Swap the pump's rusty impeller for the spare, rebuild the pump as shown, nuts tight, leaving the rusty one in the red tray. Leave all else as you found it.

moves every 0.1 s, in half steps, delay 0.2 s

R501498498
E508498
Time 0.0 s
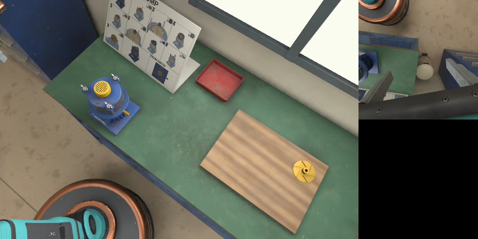C569 R356658364500600500404500527110

E530492
E562484
E596475
E625468
E644462
E652460
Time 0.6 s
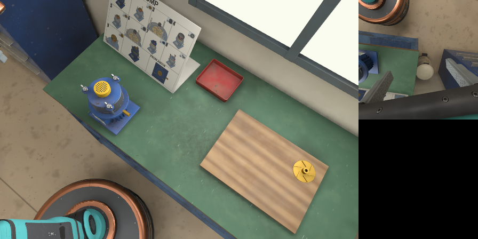C569 R356658364500600500404500527110

E648461
E632466
E605473
E569482
hold
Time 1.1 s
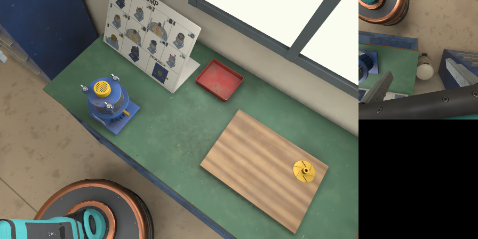C569 R356658364500600500404500527110

hold
hold
hold
hold
hold
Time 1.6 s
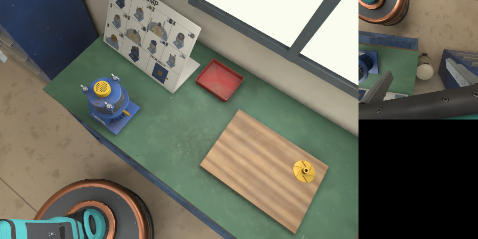C569 R356658364500600500404500527110

hold
E491500
E468500
E435500
E401500
E375500
E363500
E366500
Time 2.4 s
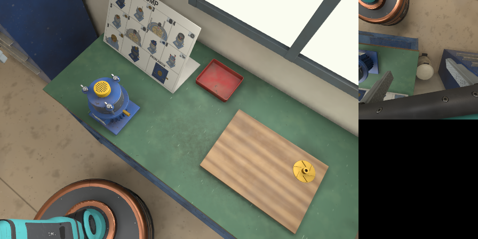C569 R356658364500600500404500527110

E384500
E415500
hold
hold
hold
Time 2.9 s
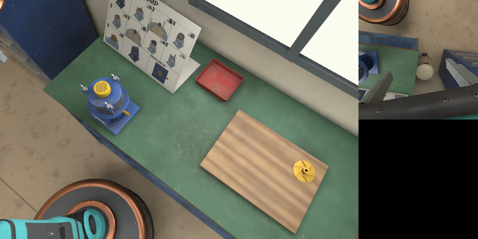C569 R356658364500600500404500527110

hold
hold
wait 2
E504505
E518526
E539557
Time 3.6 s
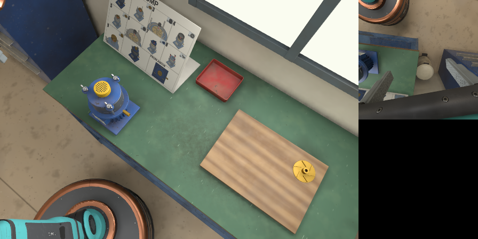C569 R356658364500600500404500527110

E561591
E576613
E580618
E571604
E550574
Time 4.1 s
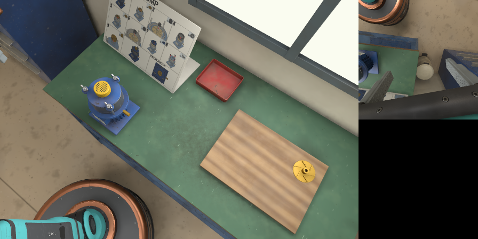C569 R356658364500600500404500527110

hold
hold
hold
hold
hold
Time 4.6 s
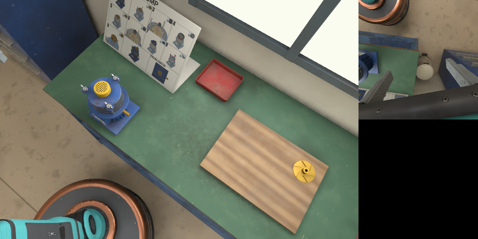C569 R356658364500600500404500527110

hold
R507498496
R533502491500498500500
R567506486500496500500
R602510480500494500500
R626514476500494500460
R636516473502492499460
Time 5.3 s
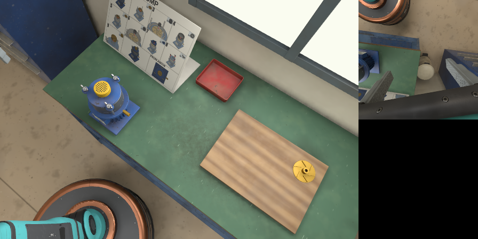C569 R362659363500600500403500526110

R642518473502492500460
R641518472502492500474
R643518471500492500500
R644520473500492498500
R643520473500492498500
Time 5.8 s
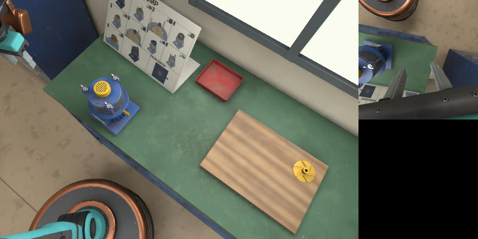C569 R386662359499600500402499521050

R644522474500492498500
R641522472500492498500
R641522472502492498500
R637524472502492498500
R624526476500492498500
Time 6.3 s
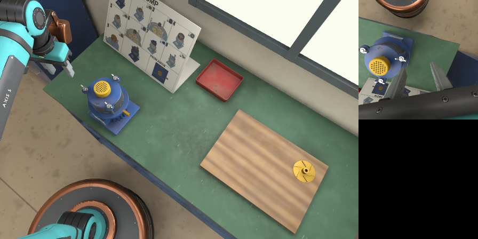C569 R418667353499600500401499515050

R601526482500494498500
R565520488
R533510492
hold
hold
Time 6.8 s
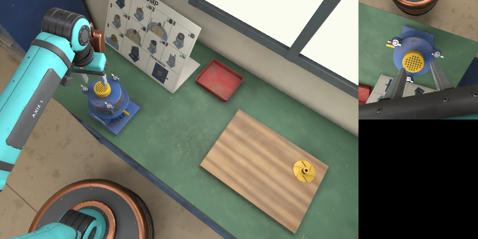C569 R438672350499600500401499511050

hold
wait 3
R498496496
hold
hold
R500496498
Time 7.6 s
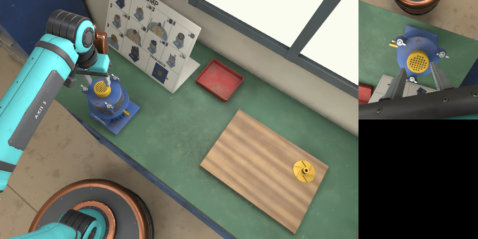C569 R439672349500600500401500511050

hold
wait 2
R477500492
R454500487
R427504480
R415510477500498500460
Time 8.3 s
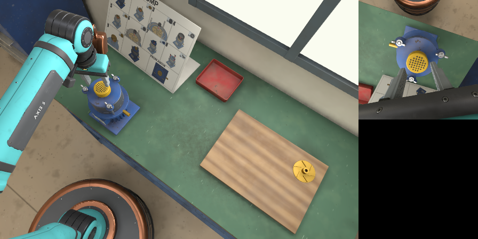C569 R437672349500600500401500511050

R423522480500498500460
R442528484500498500460
R467524489500500500476
hold
hold
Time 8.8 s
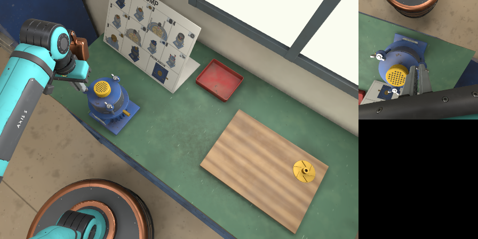C569 R424676345500600500401500510000

hold
R500498498
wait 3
R498518498
R500536498
R508540497
R518528500
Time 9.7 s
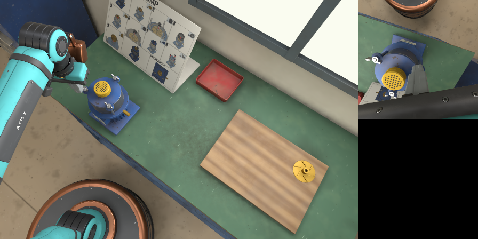C569 R423678345500600500401500510000

R535514510
R547504529
R535500551
R509500567
R470498559
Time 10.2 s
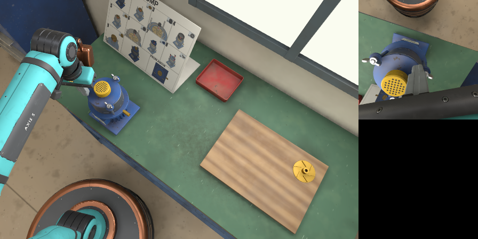C569 R427683347500600500401500510000

R440498538
R429496497
R436496462
R467496435
R502496425
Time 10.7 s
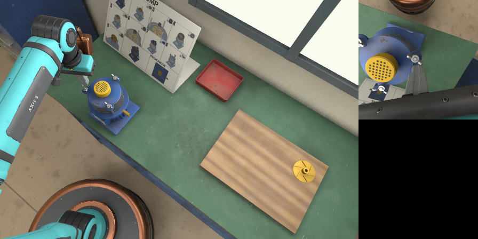C569 R423684356500600499401500510000

R540498442
R565498467
R569498511
R557498543
R521498564
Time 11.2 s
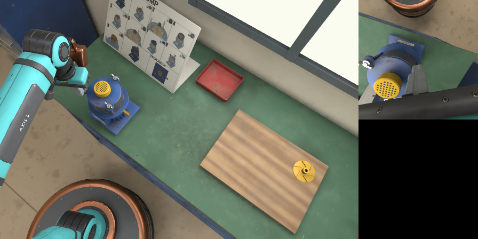C569 R425683345500600500401500510000

R483498568
R448498546
R429496513
R433496473
R452496445
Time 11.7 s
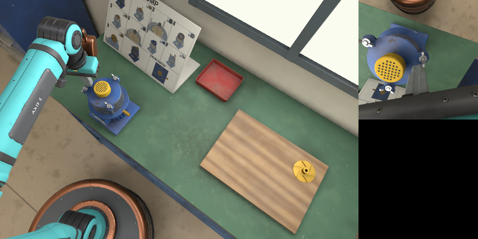C569 R425683356500600499401500510000

R491498429
R527498431
R558498460
R572498495
R562498534
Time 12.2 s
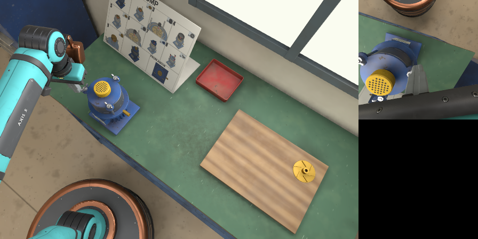C569 R421683346500600500401500510000

R536498561
R497498567
R460498558
R434498523
R428496487
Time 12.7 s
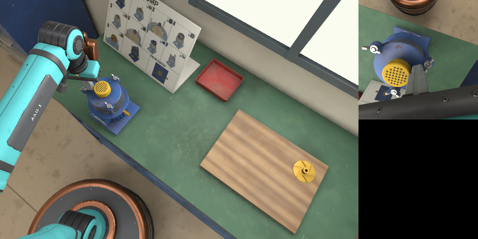C569 R429683354500600499401500510000

R445496453
R475496430
R517496430
R549496447
R569498485
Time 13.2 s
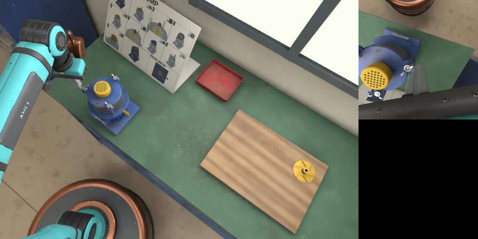C569 R419683349500600500401500510000

R569498521
R545498552
R513498569
R472498561
R442498540
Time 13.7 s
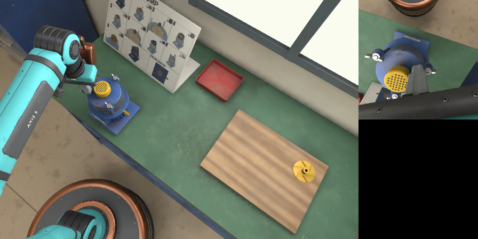C569 R429683350499600500401499510000

R428496499
R434496465
R468498441
R501496436
R517498452
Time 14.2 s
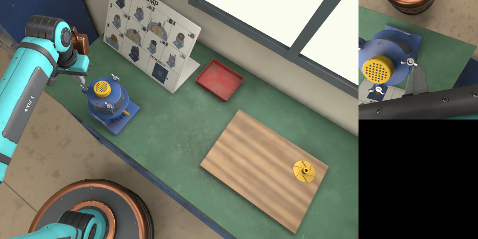C569 R419683353501600499401501510000

R513498472
hold
hold
hold
hold
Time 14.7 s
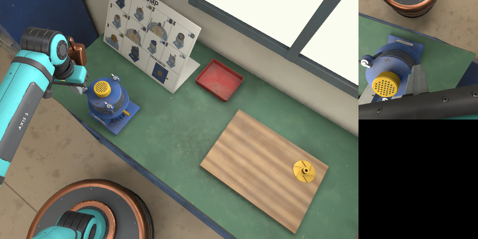C569 R421683346500600500401500510000

hold
R498488500
R496480502
R503478510
R512482515500500500527
R520488522
R520494522
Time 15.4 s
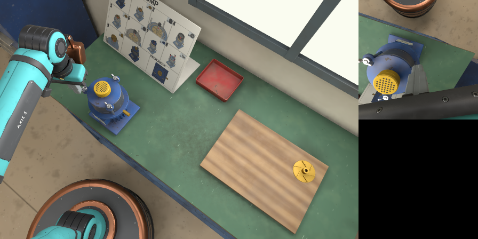C569 R421680347500600500401500510000

R516510516
R509524507
R504528502
R500524498
R500514498
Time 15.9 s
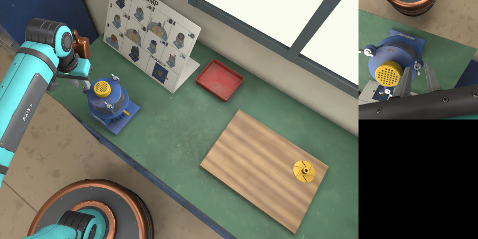C569 R424682351500600500401500510027

R500508498
R500502498
hold
hold
R500498498500500500473
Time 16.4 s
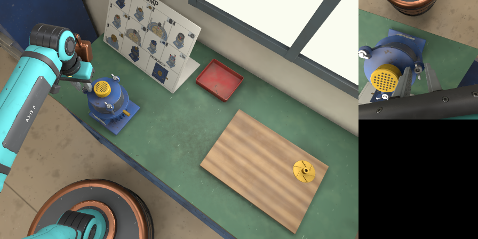C569 R424685351500600500401500510027

hold
hold
hold
R500488498
R500472498
R500464498
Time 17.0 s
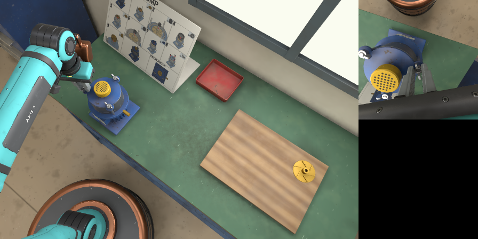C569 R424685351500600500401500510015

hold
R500484498
hold
hold
hold
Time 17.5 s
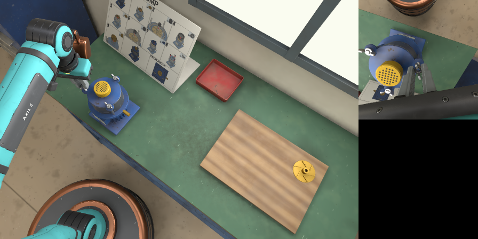C569 R424680351500600500401500510015

R475500515
R451504533
R425514554500502500500
R410526566
R407542568
